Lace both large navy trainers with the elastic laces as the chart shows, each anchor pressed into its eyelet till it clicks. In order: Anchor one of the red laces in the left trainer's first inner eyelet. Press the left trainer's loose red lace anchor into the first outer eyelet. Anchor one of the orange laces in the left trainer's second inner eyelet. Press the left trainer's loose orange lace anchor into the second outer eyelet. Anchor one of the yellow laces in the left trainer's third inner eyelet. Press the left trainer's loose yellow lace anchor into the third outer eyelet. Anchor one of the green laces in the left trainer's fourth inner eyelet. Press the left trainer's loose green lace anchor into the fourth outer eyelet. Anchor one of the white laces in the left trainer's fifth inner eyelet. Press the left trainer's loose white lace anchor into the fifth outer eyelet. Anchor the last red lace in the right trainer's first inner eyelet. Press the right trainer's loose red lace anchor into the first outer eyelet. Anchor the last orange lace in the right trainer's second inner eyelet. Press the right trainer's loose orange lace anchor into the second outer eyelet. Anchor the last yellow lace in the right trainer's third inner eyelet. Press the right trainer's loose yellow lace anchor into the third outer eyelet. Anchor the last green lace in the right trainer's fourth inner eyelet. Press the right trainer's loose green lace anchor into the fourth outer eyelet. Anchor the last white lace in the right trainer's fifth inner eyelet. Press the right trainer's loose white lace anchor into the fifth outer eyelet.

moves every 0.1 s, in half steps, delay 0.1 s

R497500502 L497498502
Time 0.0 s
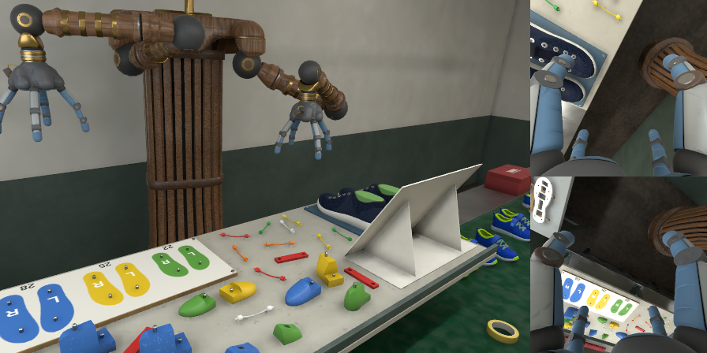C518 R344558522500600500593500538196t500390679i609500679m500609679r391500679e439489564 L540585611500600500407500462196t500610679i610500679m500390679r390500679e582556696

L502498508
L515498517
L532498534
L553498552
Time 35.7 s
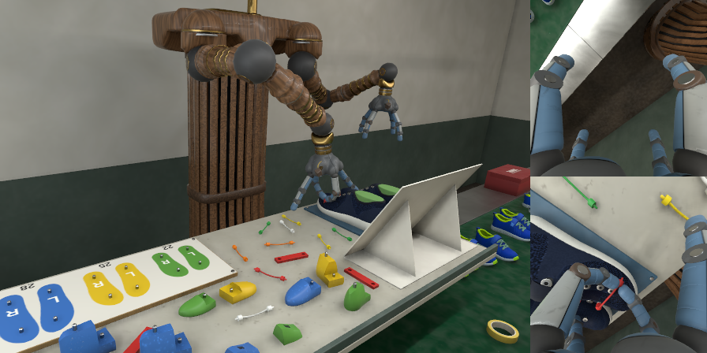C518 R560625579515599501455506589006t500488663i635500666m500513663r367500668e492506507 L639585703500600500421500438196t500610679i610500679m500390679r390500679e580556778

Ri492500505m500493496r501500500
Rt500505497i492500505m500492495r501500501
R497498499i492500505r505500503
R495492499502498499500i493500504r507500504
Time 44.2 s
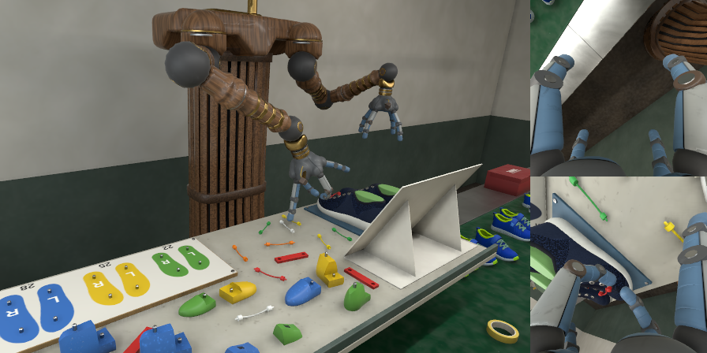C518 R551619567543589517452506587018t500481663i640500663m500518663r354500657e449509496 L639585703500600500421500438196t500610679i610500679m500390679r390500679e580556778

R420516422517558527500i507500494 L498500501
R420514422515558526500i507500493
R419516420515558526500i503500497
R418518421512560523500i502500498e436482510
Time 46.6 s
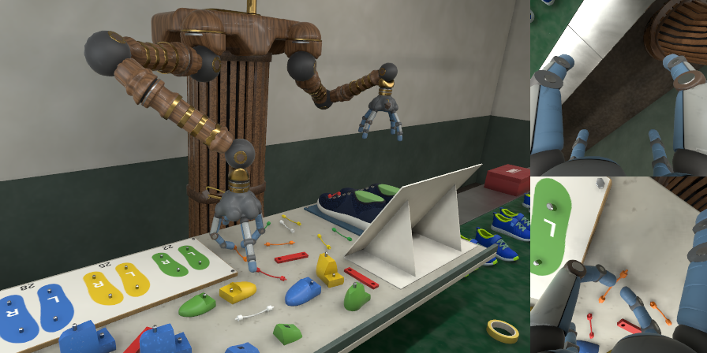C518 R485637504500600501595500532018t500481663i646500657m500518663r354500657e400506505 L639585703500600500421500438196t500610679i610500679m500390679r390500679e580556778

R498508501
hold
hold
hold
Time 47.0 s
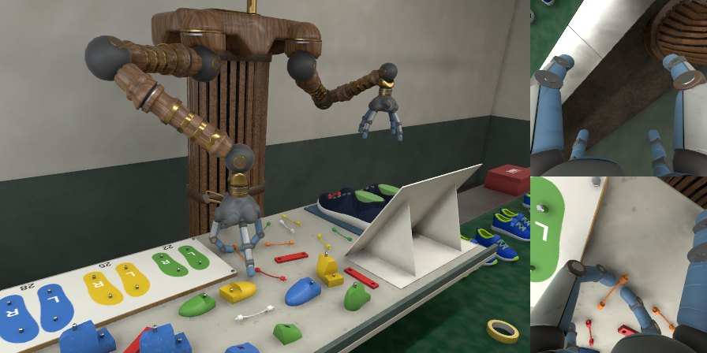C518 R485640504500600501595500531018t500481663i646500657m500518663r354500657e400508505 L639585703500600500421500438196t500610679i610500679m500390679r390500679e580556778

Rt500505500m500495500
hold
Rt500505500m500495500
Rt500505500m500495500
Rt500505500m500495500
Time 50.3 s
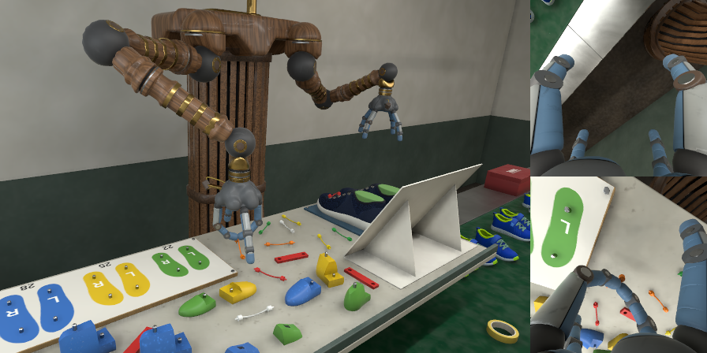C518 R485628502500600501595500532000t500492665i631500669m500508665r368500668e399499506 L639585703500600500421500438196t500610679i610500679m500390679r390500679e580556778

hold
hold
R499488498
R503474498
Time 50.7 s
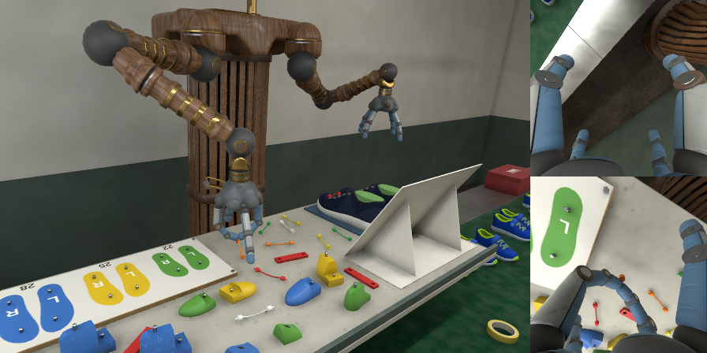C518 R485628502500600501595500532000t500492665i631500669m500508665r369500669e399499506 L639585703500600500421500438196t500610679i610500679m500390679r390500679e580556778

R518462510497502499500
R535456528493504500500
R557460552488504500500e552478482
R571468572484506500500e578488474
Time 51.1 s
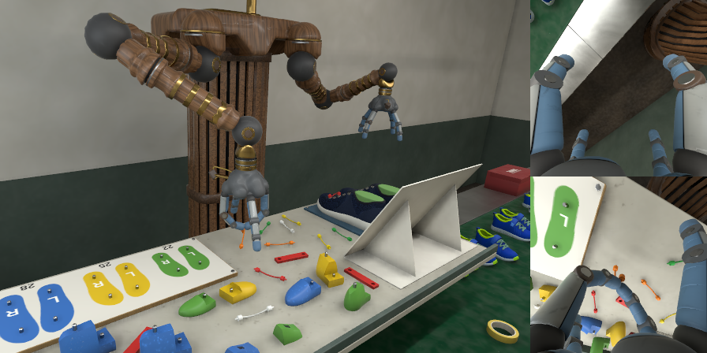C518 R491620505500600497596501530000t500492665i631500669m500508665r369500669e401495506 L639585703500600500421500438196t500610679i610500679m500390679r390500679e580556778

R580474583482508501500e603500469
R582474586482508501500e617508469
R582474586484506500500e627514475
R582476586483506499500e641516483
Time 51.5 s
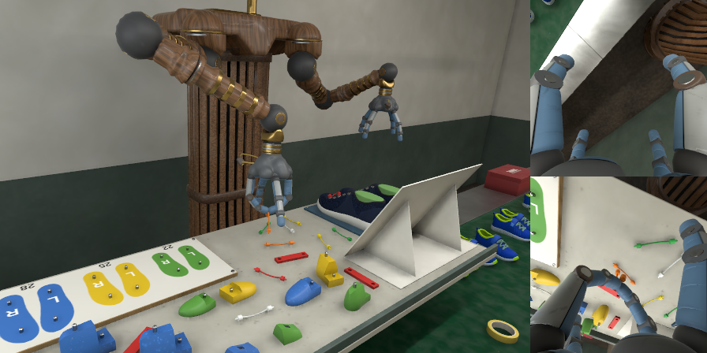C518 R509614523499599484597505524000t500492665i631500669m500508665r369500669e422494500 L639585703500600500421500438196t500610679i610500679m500390679r390500679e580556778

R581476584483508499500e651516491
R581476584483506499500e658516503
R579476585483506499500e661518515
R579476585483506499500e662516529
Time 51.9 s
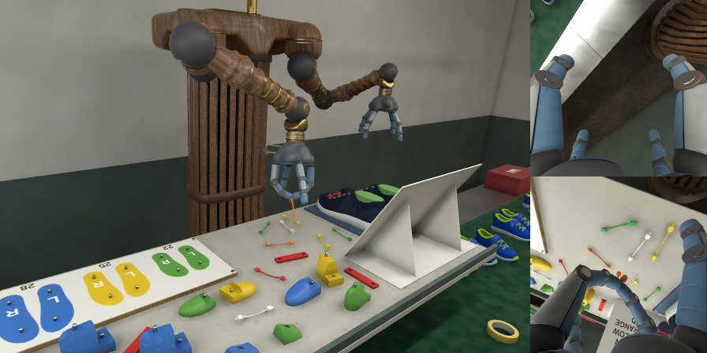C518 R527609541498596471598507518000t500492665i631500669m500508665r369500669e454497498 L639585703500600500421500438196t500610679i610500679m500390679r390500679e580556778

R578474584483506499500e662510545
R577476585483506499500e659512558
R579478581483506499500e646508564
R578480572485506498500e627510568
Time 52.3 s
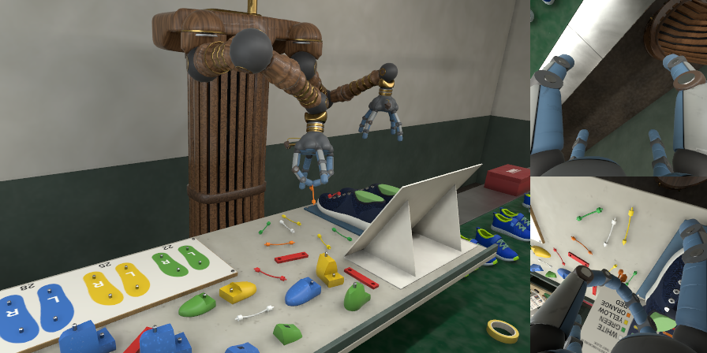C518 R546604559497591458599508512000t500492665i631500669m500508665r369500669e489500507 L639585703500600500421500438196t500610679i610500679m500390679r390500679e580556778

R578490556493508497500e592514556
R571502537502508496500e558520538
R558516519515506498500e522526513
R543528509523504500500
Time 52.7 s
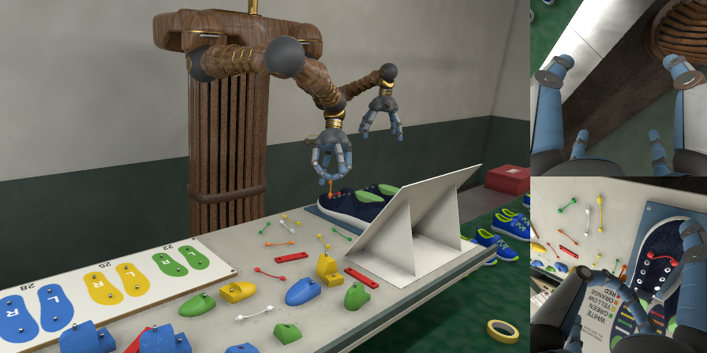C518 R563602570496590456600508505000t500492665i631500669m500508665r369500669e510503519 L639585703500600500421500438196t500610679i610500679m500390679r390500679e580556778

R526536508521502499500
R517538513512500497500
R514532520502498496500
R514524524493498497500
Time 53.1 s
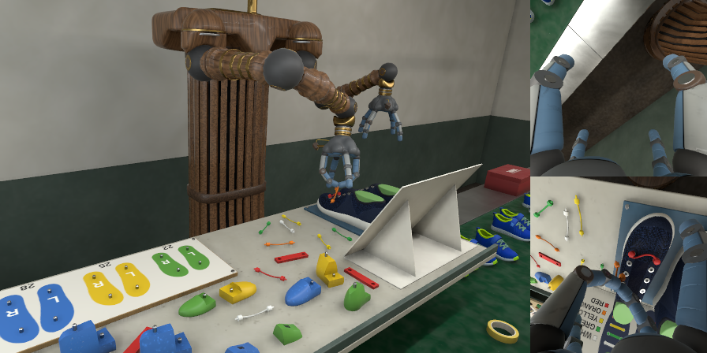C518 R569610572495594467600507504000t500492665i631500669m500508665r369500669e511510518 L639585702500600500421500438196t500610679i610500679m500390679r390500679e580556778

R517514527489498497500
R519506528486500499500
R518502526486500499500e551498546
R516502523485498498500e546494545
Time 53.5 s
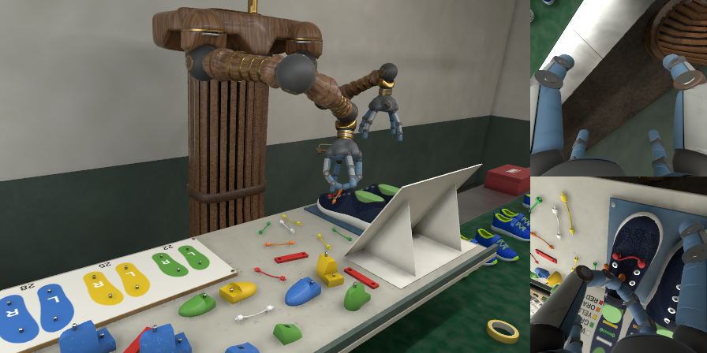C518 R574613578495591459600507504000t500492665i631500669m500508665r369500669e519513525 L639585703500600500421500438196t500610679i610500679m500390679r390500679e580556778

R512500516489498497500
R507500512493500500500
hold
hold
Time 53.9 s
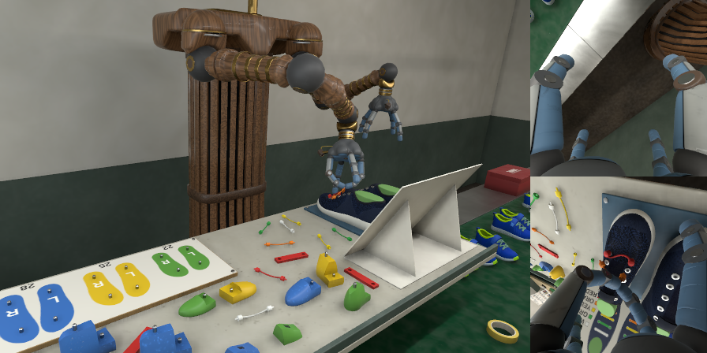C518 R577614581496588452600507504000t500492665i631500669m500508665r369500669e527513533 L639585703500600500421500438196t500610679i610500679m500390679r390500679e580556778

hold
hold
hold
hold
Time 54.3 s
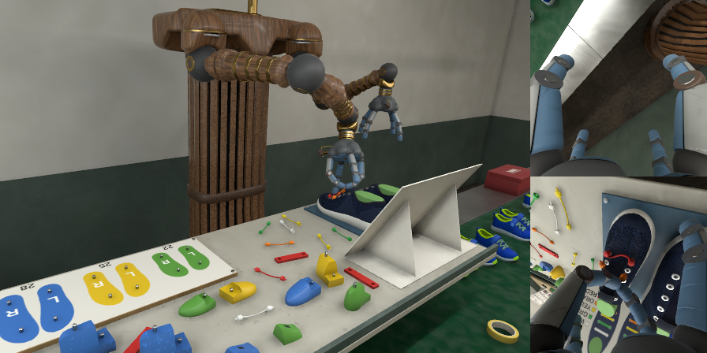C518 R577614581496588452600507504000t500492665i631500669m500508665r369500669e527513533 L639585703500600500421500438196t500610679i610500679m500390679r390500679e580556778

hold
R498502501
R497504502
R496506500
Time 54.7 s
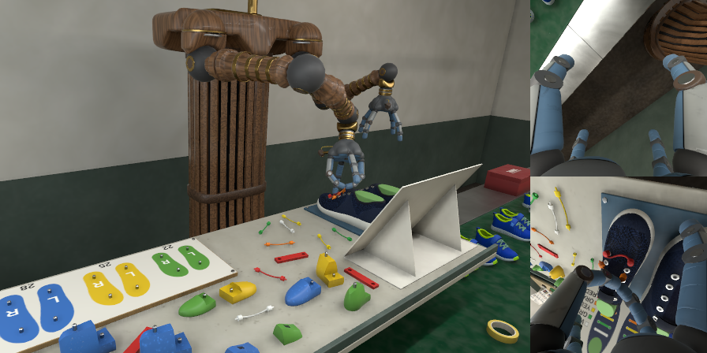C518 R577614581496588452600507504000t500492665i631500669m500508665r369500669e527513533 L639585703500600500421500438196t500610679i610500679m500390679r390500679e580556778

R497504499
R497504499
R498502501
R498502504
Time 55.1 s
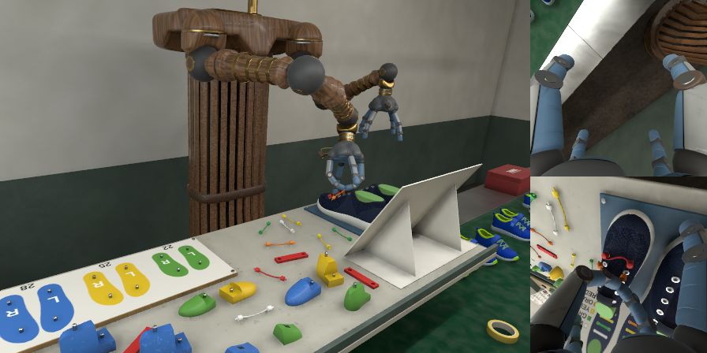C518 R577616581496588452600507504000t500492665i631500669m500508665r369500669e527514533 L639585703500600500421500438196t500610679i610500679m500390679r390500679e580556778

R498500508
R498500508
R498500508
R497500507
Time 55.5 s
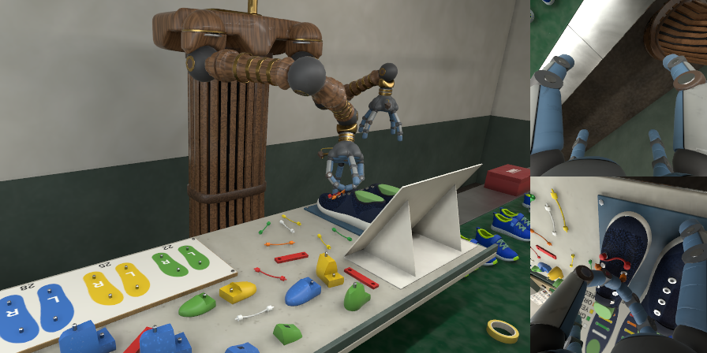C518 R577616582496588452600507504000t500492664i631500669m500508665r369500669e528515534 L639585703500600500421500438196t500610679i610500679m500390679r390500679e580556778

R497502507
R497502507
hold
R497498499
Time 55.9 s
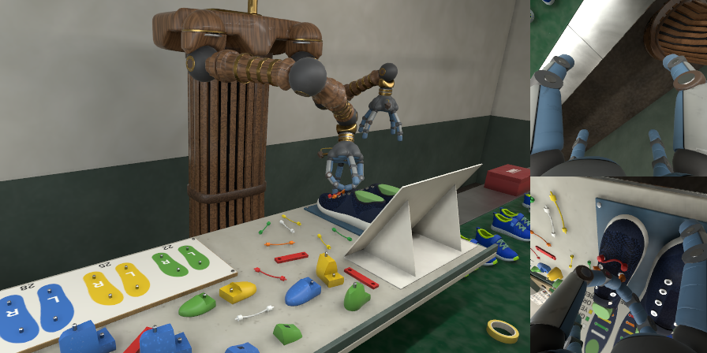C518 R577616584496588452600507505000t500492664i631500669m500508665r369500669e529515535 L639585703500600500421500438196t500610679i610500679m500390679r390500679e580556778

R497498495
hold
hold
hold
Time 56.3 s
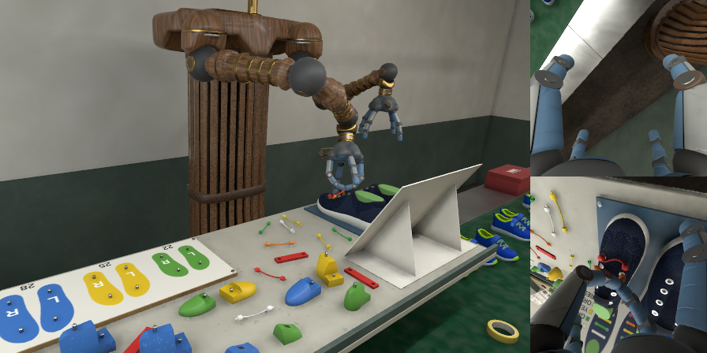C518 R577616583496588452600507505000t500492664i631500669m500508665r369500669e528515535 L639585703500600500421500438196t500610679i610500679m500390679r390500679e580556778

hold
R497500499
R495504496
R494506494
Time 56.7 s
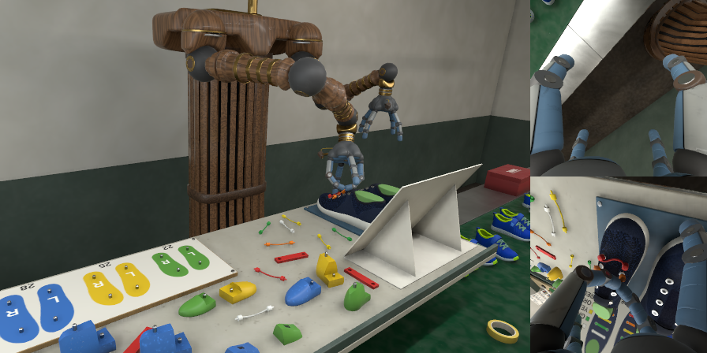C518 R577616583496588452600507505000t500492664i631500669m500508665r369500669e528515535 L639585703500600500421500438196t500610679i610500679m500390679r390500679e580556778

R494508494
R493510497
R493514497
R496514498
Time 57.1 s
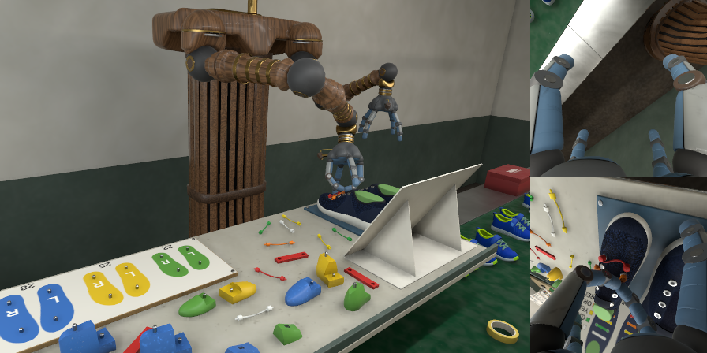C518 R577617582496588452600507504000t500492664i631500669m499508664r369500669e528516534 L639585703500600500421500438196t500610679i610500679m500390679r390500679e580556778

R496514498
R496514498
hold
R498500501t500504499
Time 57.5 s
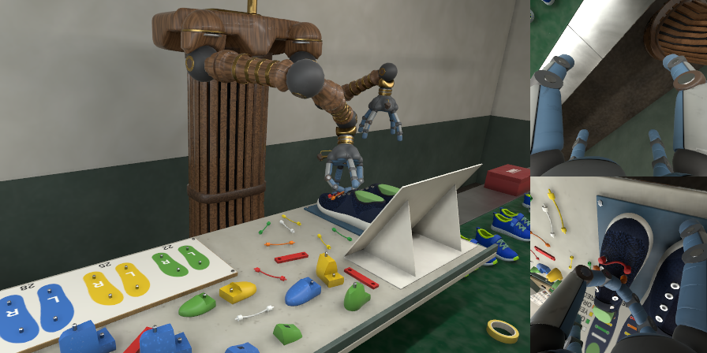C518 R576618581496588452600507504000t500492662i631500669m499508664r369500669e528517534 L639585703500600500421500438196t500610679i610500679m500390679r390500679e580556778

hold
R498502501
hold
hold
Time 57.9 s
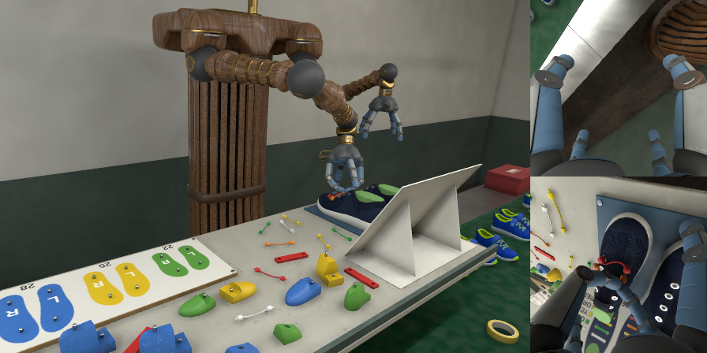C518 R577618581496588452600507504000t500493664i631500669m499508665r369500669e527517534 L639585703500600500421500438196t500610679i610500679m500390679r390500679e580556778

hold
R498498504t500503497i501500499r499500499
Rt500499498i506500496m501499497r494500496
Rt500494498i511500493m501505497r488500491
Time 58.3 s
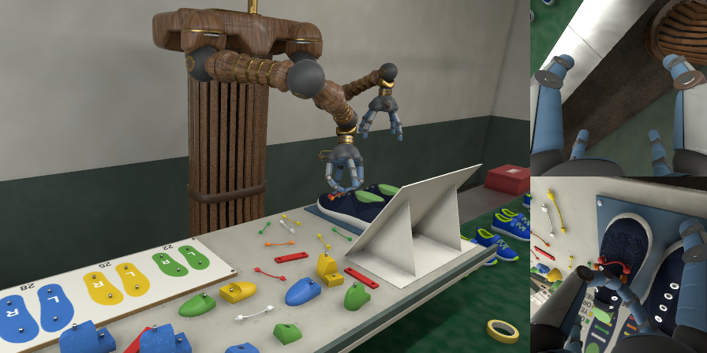C518 R577618582496588452600507504000t500492664i631500668m499508665r368500668e528517534 L639585703500600500421500438196t500610679i610500679m500390679r390500679e580556778

Rt500492499i511500492m500508498r487500490
Rt500492500i509500493m500509500
Rt500496500m500505500
Rt500499500m500502500
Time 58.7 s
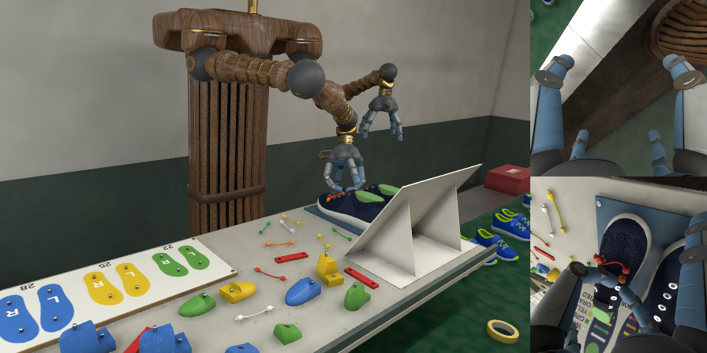C518 R577618582496588452600507505013t500484663i642500661m500516663r355500658e528517534 L639585703500600500421500438196t500610679i610500679m500390679r390500679e580556778

hold
hold
R497494502
R497488507500498500500
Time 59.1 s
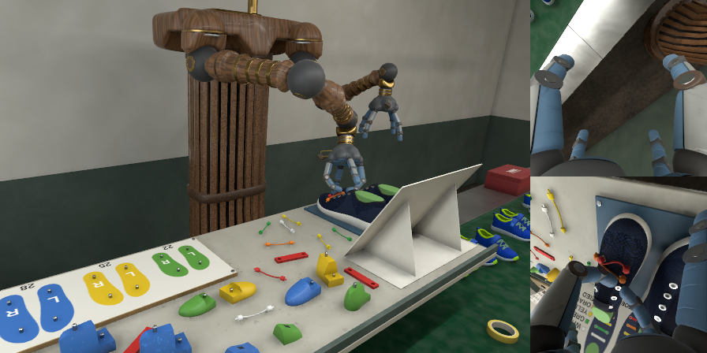C518 R577618582496588452600507505014t500483663i645500659m500516663r354500658e528517534 L639585703500600500421500438196t500610679i610500679m500390679r390500679e580556778

R497480511
R496472512502492503500
R492468510505476509500
R488470503510458513500e484468482
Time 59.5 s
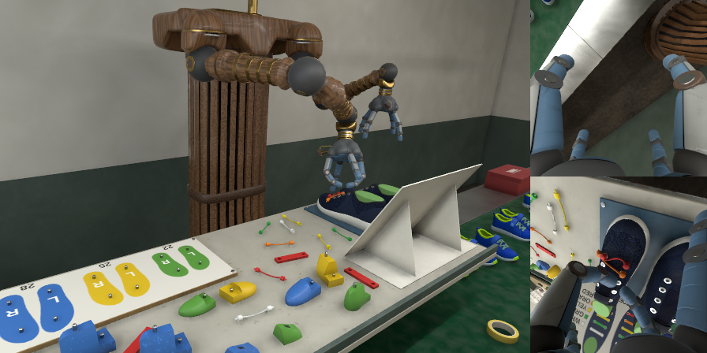C518 R576614584497588453599509510014t500483663i645500658m500516663r354500658e528515534 L639585703500600500421500438196t500610679i610500679m500390679r390500679e580556778

R484474496515442517500e470460469
R478476487517432520500
R478478483520430521500
R479478485520430521500e443470452
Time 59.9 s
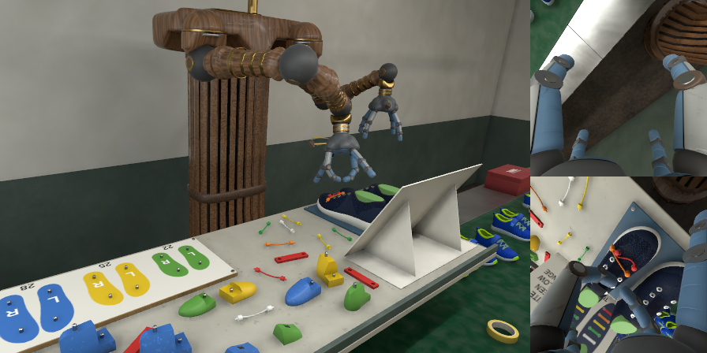C518 R573608583504593463582518554014t500483663i645500658m500516663r354500658e521507527 L639585703500600500421500438196t500610679i610500679m500390679r390500679e580556778

R479482485519428519500e445472459
R480488486518426517500e442482458
R479498485516426511500e441492461
R478508483515426505500e436498459
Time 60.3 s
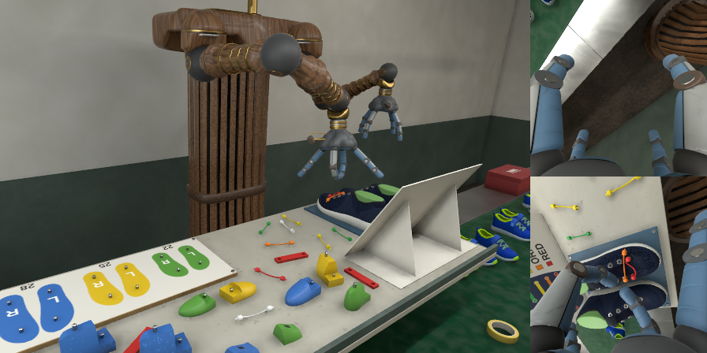C518 R570606581507598479538517591014t500483663i645500658m500516663r354500658e508501517 L639585703500600500421500438196t500610679i610500679m500390679r390500679e580556778

R478514483514424503500e438504463
R476518484514424501500e437508465
R479516485513426499500e439508469
R477520486513432499500e444512473
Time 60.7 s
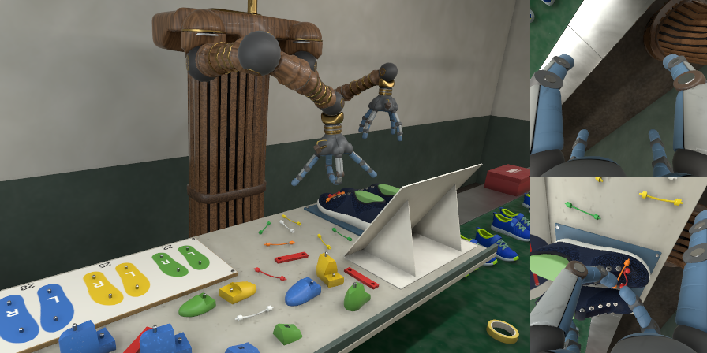C518 R565609577512599495481507598014t500483663i645500658m500516663r354500658e494501509 L639585703500600500421500438196t500610679i610500679m500390679r390500679e580556778

R481524488512446500500
R484524489507460500500
R486520492504478500500
R490512495
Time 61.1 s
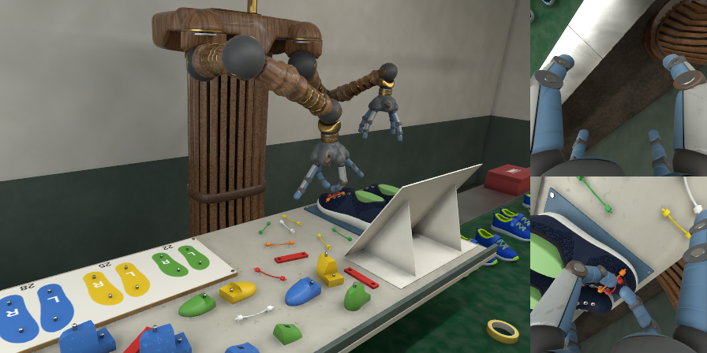C518 R562614575511599507446501584014t500483663i645500658m500516663r354500658e485504504 L639585703500600500421500438196t500610679i610500679m500390679r390500679e580556778

R493506497500500500500
hold
hold
hold
hold
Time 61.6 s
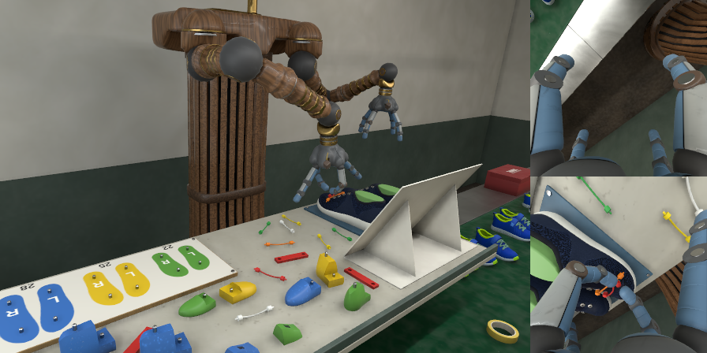C518 R561615575511599507446500584014t500483663i645500658m500516663r354500658e483505504 L639585703500600500421500438196t500610679i610500679m500390679r390500679e580556778

hold
R495498499
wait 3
R498500501
R499504503
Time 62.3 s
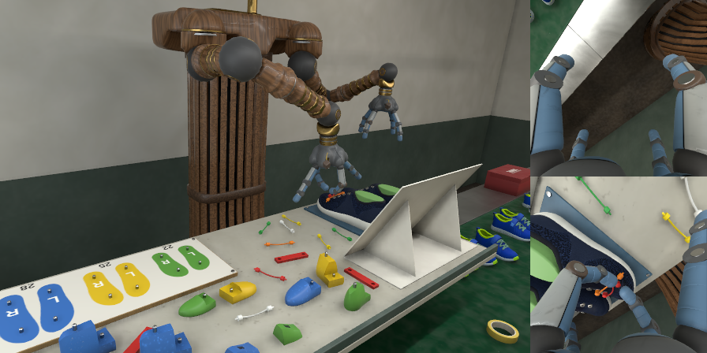C518 R561615574511599507446500584014t500483663i645500658m500516663r354500658e483505503 L639585703500600500421500438196t500610679i610500679m500390679r390500679e580556778

R498508504503500501500
R496510505503502501500
R496508505503502501500
R498508504
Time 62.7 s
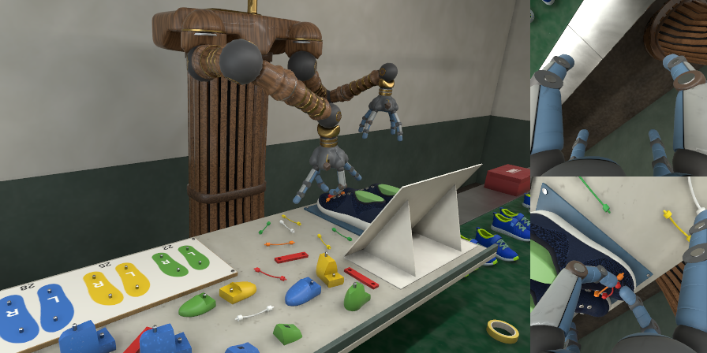C518 R561617575511599508446499584014t500483663i645500658m500516663r354500658e483507503 L639585703500600500421500438196t500610679i610500679m500390679r390500679e580556778

R498510504501502502500
R499510505
R499508505503500501500
R498510504503500501500
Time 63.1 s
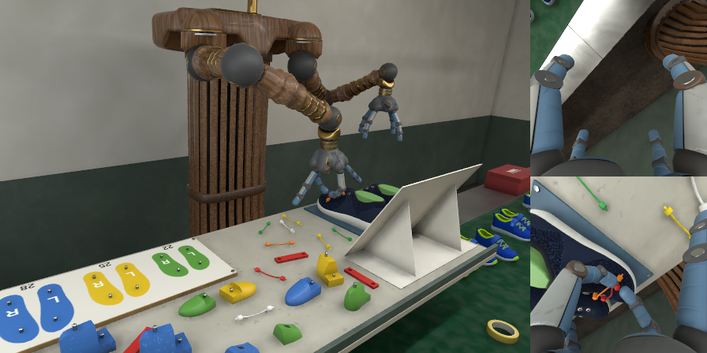C518 R562619576510599509447497585014t500483663i645500658m500516663r354500658e484509504 L639585703500600500421500438196t500610679i610500679m500390679r390500679e580556778

R497510502
R497510502e505502501
R498508501
R499508503
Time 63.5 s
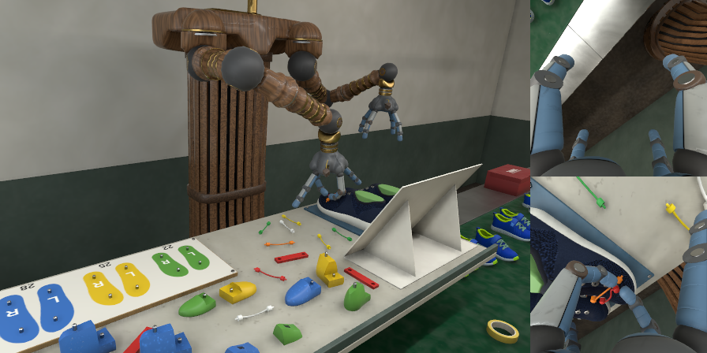C518 R561622577509599511447496585014t500483663i645500658m500516663r354500658e485510504 L639585703500600500421500438196t500610679i610500679m500390679r390500679e580556778

R498508501
R497508499
hold
hold
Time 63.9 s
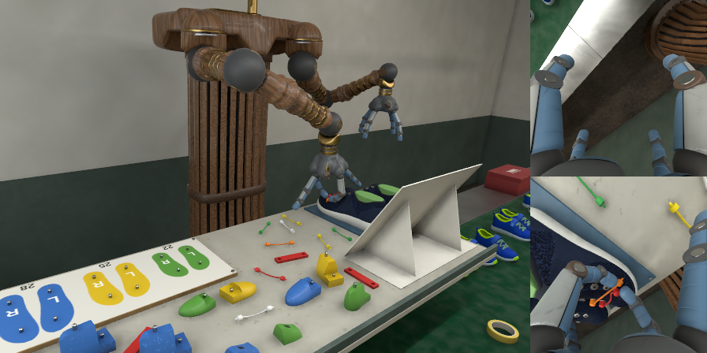C518 R562624577509599510447496585014t500484662i645500658m500516663r354500658e485512504 L639585703500600500421500438196t500610679i610500679m500390679r390500679e580556778

R497500502
Rt500500501
Rm500499500
Rt500504500m500495500
Rt500505500
Rt500505500m500495500
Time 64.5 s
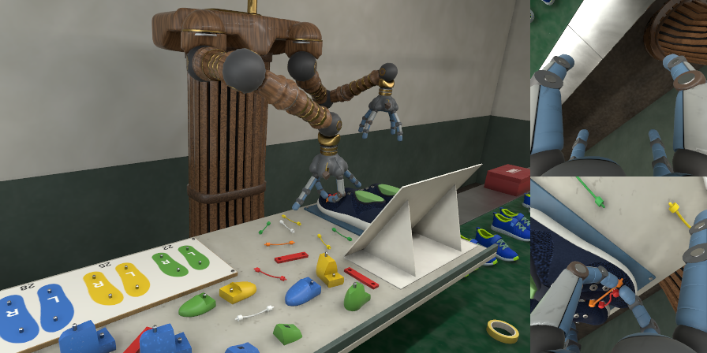C518 R562624577509599510447496585009t500486663i645500658m500514663r354500658e485512504 L639585703500600500421500438196t500610679i610500679m500390679r390500679e580556778

Rt500505500m500495500
Rt500501499m500497498
Rt500502497i498500501m500494495r503500503
Rt500503495i494500505m499492492r507500506
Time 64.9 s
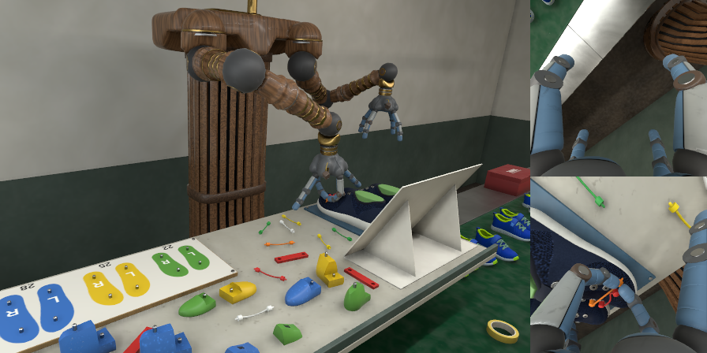C518 R562624577509599510447496585005t500488664i645500659m500513664r354500658e485512504 L639585703500600500421500438196t500610679i610500679m500390679r390500679e580556778

Rt500503497i491500507m499495495r507500506
Ri494500505r508500506
Rt500502499m499496497r508500506
Ri502500498
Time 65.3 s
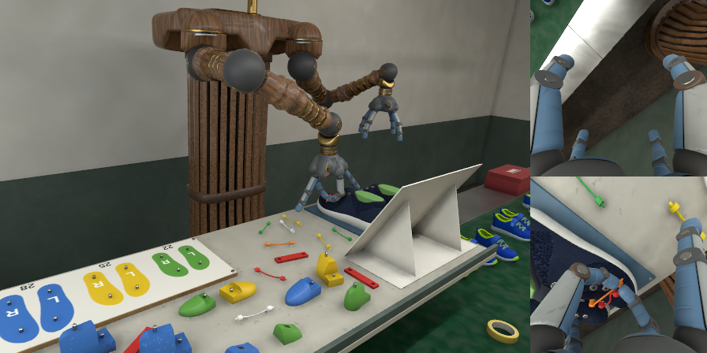C518 R562624577509599510447496585006t500488662i632500669m500513663r363500665e485512504 L639585703500600500421500438196t500610679i610500679m500390679r390500679e580556778

Rr505500503
Ri503500498r502500501
Rr502500501
Rr503500502
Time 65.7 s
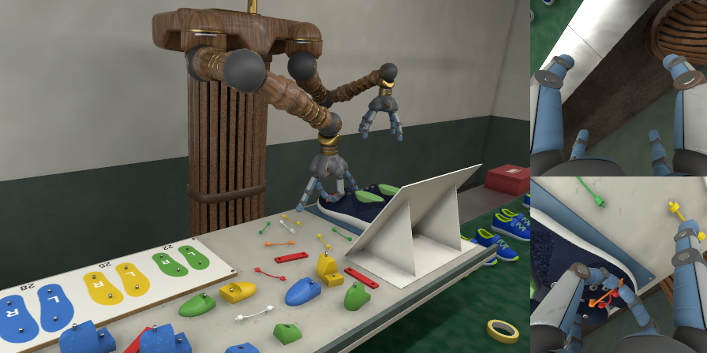C518 R562624577509599510447496585006t500488663i632500669m500513663r369500669e485512504 L639585703500600500421500438196t500610679i610500679m500390679r390500679e580556778

R497498499r503500501
R496494500r501500501
R494488501501498495500i501500499
R493484500502492487500r499500499
